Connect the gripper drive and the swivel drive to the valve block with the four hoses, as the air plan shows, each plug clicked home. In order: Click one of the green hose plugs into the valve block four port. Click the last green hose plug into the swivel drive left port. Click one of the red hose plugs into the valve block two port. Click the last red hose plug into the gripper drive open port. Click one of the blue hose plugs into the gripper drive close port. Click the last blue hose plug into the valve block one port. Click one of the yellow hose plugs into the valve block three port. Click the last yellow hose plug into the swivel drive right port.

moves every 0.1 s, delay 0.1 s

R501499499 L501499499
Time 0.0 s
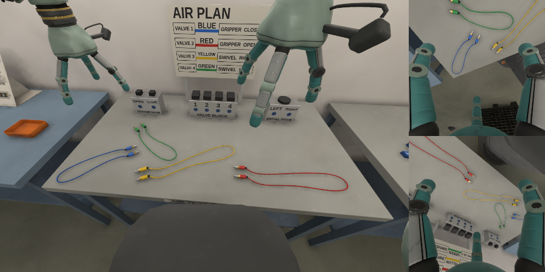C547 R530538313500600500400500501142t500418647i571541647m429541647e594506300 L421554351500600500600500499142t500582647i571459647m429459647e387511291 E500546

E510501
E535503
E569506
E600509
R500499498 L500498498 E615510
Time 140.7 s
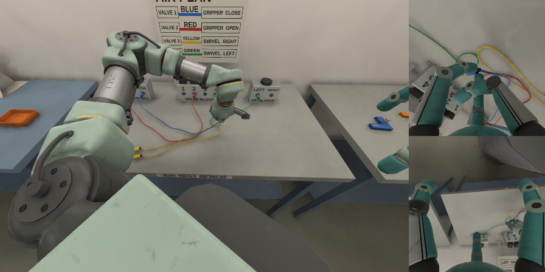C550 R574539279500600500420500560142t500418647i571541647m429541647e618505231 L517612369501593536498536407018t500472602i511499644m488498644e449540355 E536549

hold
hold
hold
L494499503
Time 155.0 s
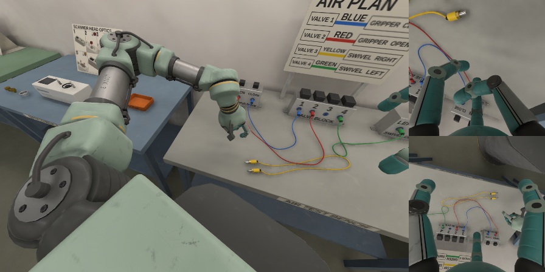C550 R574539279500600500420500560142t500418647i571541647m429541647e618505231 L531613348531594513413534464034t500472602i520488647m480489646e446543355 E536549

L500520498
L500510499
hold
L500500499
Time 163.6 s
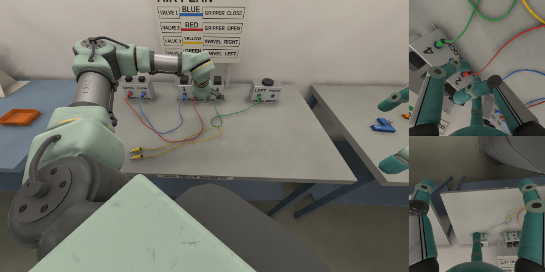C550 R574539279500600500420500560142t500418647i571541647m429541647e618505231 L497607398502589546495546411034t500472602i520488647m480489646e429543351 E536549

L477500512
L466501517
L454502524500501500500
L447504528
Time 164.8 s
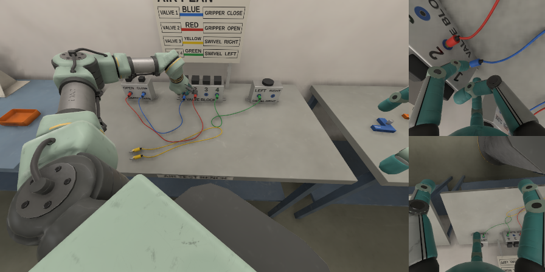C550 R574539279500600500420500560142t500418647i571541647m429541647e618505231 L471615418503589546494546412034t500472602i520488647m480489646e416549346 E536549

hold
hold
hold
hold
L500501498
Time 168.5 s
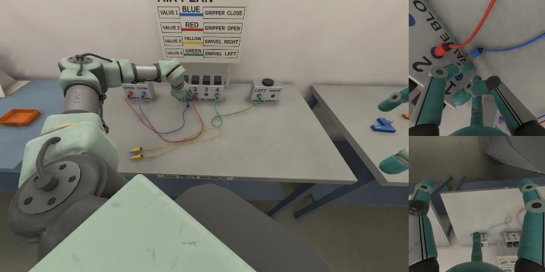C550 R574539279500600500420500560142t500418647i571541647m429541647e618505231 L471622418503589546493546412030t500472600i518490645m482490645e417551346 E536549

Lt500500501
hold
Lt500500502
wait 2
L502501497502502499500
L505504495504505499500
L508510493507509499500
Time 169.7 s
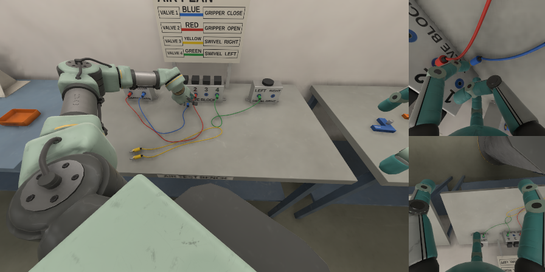C550 R574539279500600500420500560142t500418647i571541647m429541647e618505231 L474626417509584553485554417033t500472603i519488646m480489647e414554345 E536549

L502514502
L501512503
L501511502
L501507502
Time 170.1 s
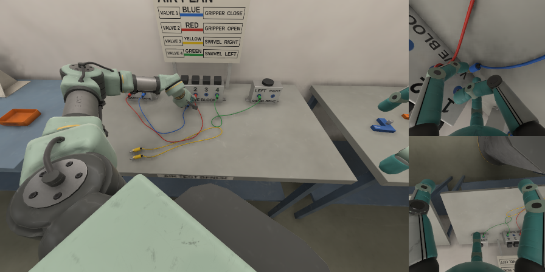C550 R574539279500600500420500560142t500418647i571541647m429541647e618506231 L475630418512583555483556419033t500472603i518487646m480489647e415556346 E536549

hold
hold
hold
hold
L501501499
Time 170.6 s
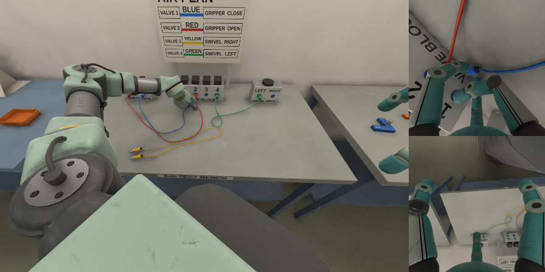C550 R574539279500600500420500560142t500418647i571541647m429541647e618506231 L475631418513583555483556419033t500472603i518487646m480489647e415557346 E536549

hold
L501501499
hold
hold
hold
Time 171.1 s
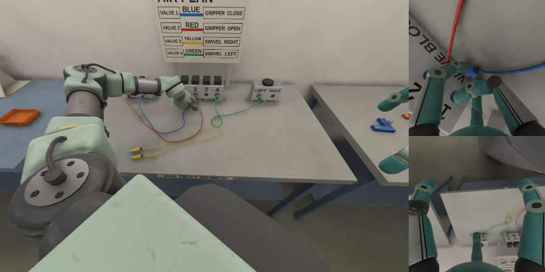C550 R574539279500600500420500560142t500418647i571541647m429541647e618505231 L475632418513583555483556419033t500472603i518488646m480489647e416557346 E536549

Li490508498m511506498
Li485511492m516509492
Li484510491m516509491
Li484509490m516509490
Li483506490m517507490
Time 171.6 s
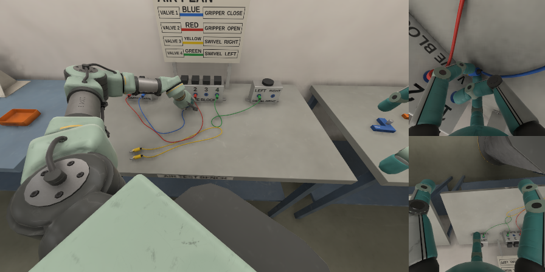C550 R574539279500600500420500560142t500418647i571541647m429541647e618505231 L475632418512583555483556419020t500472603i511497643m487495644e416557346 E536549

Li482503489m517505490
hold
hold
Lt500500498
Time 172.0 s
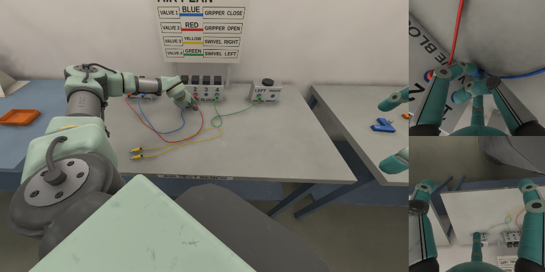C550 R574539279500600500420500560142t500418647i571541647m429541647e618505231 L475632418512583555483556419019t500472602i511498642m487496644e416557346 E536549

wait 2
L499498496
L499495494
L499490489
L499484487
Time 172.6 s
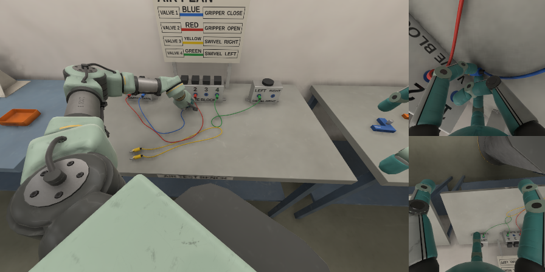C550 R574539279500600500420500560142t500418647i571541647m429541647e618505231 L475631417512583554483556419019t500472601i511498642m487497643e415556345 E536549

L498478484500498500500
L496475485500495500500
L495475489500492500500
L493477497500489500500
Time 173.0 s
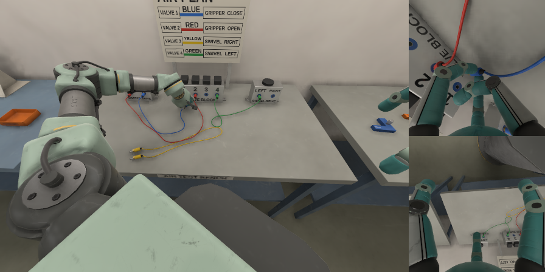C550 R574539279500600500420500560142t500418647i571541647m429541647e618505231 L474625413510583555486556418019t500472601i511498642m487497643e412554344 E536549

L493482504500489500500
L494487509500490500500
L496492510
L498495508500496501500
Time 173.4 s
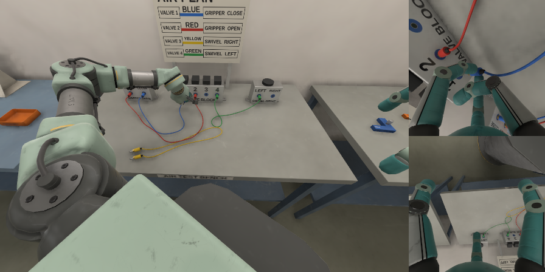C550 R574539279500600500420500560142t500418647i571541647m429541647e618505231 L472621415504583556494556417019t500472601i511498642m487497643e412553344 E536549

hold
hold
hold
L500498499
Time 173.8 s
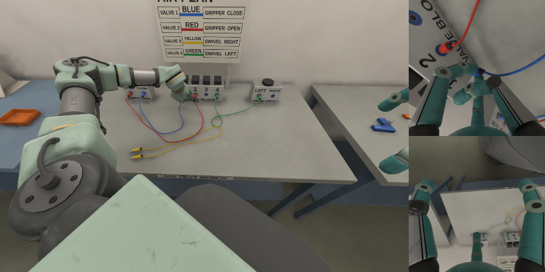C550 R574539279500600500420500560142t500418647i571541647m429541647e618505231 L471620416502583556496556417019t500472601i511498642m487497643e414552345 E536549

hold
hold
L501498501499501500500
L501498504
L501497507498502500500
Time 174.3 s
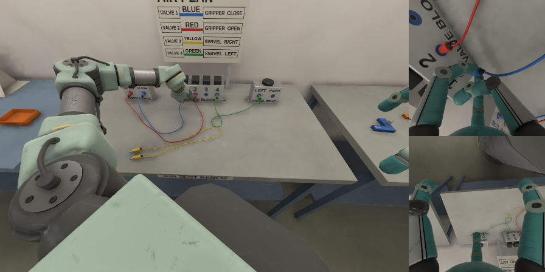C550 R574539279500600500420500560142t500418647i571541647m429541647e618505231 L472620417503583555495555417019t500472601i511498642m487497643e414552345 E536549

L501497509498502500500
L501497509
L501498509
L501498508
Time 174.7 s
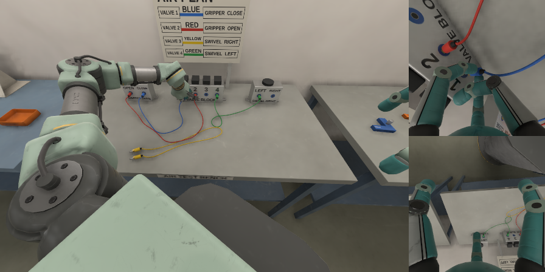C550 R574539279500600500420500560142t500418647i571541647m429541647e618505231 L472620420504585553494553416019t500472601i511498642m487497643e416552346 E536549

L500498508500500500500
L500498507
L500498506
hold
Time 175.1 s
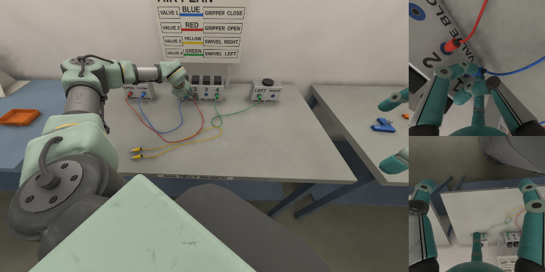C550 R574539279500600500420500560142t500418647i571541647m429541647e618505231 L472620422504585553494553415019t500472601i511500641m487499643e417552347 E536549

hold
hold
hold
Lt500500501i508495499m492495499
hold
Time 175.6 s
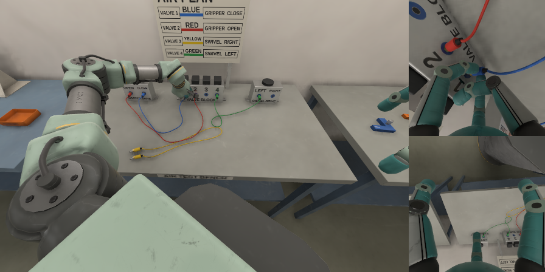C550 R574539279500600500420500560142t500418647i571541647m429541647e618505231 L472620423504585553494553415019t500472601i511501640m487501642e418553347 E536549

Lt500500502i508496499m493495499
Lt500500501i509493503m493494502
Li501495504m500495504
Lt500500498i496497503m504497503
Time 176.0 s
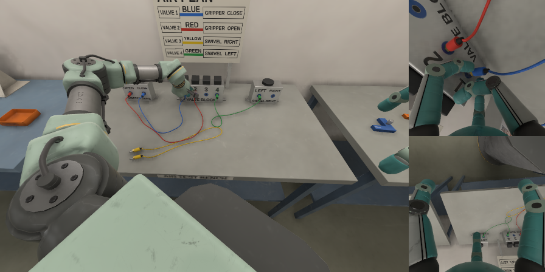C550 R574539279500600500420500560142t500418647i571541647m429541647e618505231 L472620423504585553494553416032t500472603i520494641m478494642e418552347 E536549

Li494499503m506498503
Li497499503m503499502
Li500498503
hold
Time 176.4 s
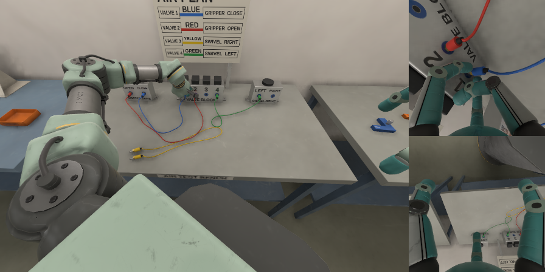C550 R574539279500600500420500560142t500418647i571541647m429541647e618505231 L472620423504585553494553416028t500472601i516491645m483491646e418552347 E536549

Lt500500501m501500501
hold
Lt500500502
Lt500500501
L500498497498500500500
L500498495495499500500
L499498491491499500500
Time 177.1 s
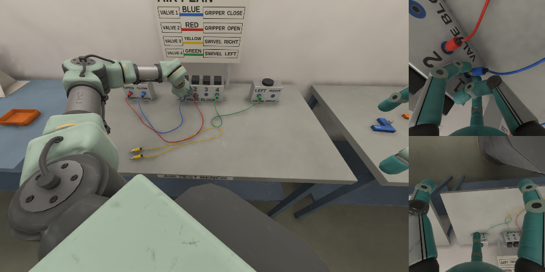C550 R574539279500600500420500560142t500418647i571541647m429541647e618505231 L472620423504586552494552415028t500472602i517490646m483491647e418552347 E536549

L499498487487498501500
L499498485486498501500
L500498485486498501500
L500498488490499500500
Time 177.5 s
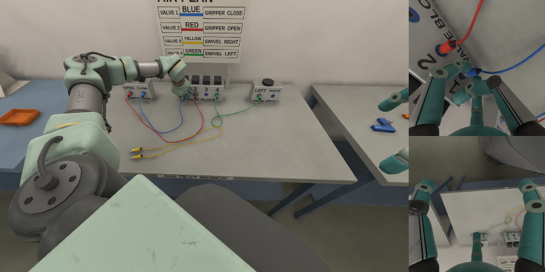C550 R574539279500600500420500560142t500418647i571541647m429541647e618505231 L471620419502592539496539408028t500472602i517490646m483491647e420551348 E536549

hold
L500498496497500500500
hold
hold
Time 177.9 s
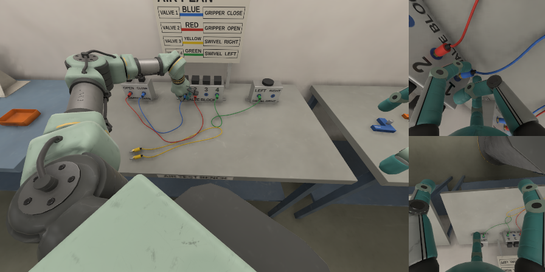C550 R574539279500600500420500560142t500418647i571541647m429541647e618505231 L471620417502594534496534406028t500472602i517490646m483491647e420550348 E536549

hold
Li492505501m508504500
Li489506498m512506497
Li488507497m513507496
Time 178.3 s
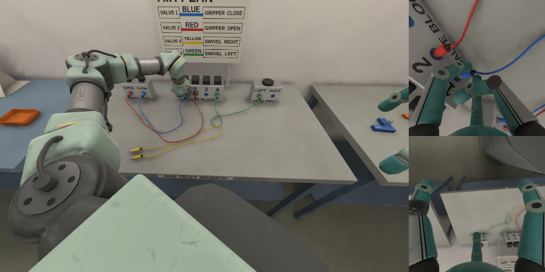C550 R574539279500600500420500560142t500418647i571541647m429541647e618505231 L471620417502594534496534406020t500472602i512494647m489494647e421550348 E536549

Li486508493m514508493
Li484507491m515508491
L500498498i484506491m517507489
Lt500500499m518506489
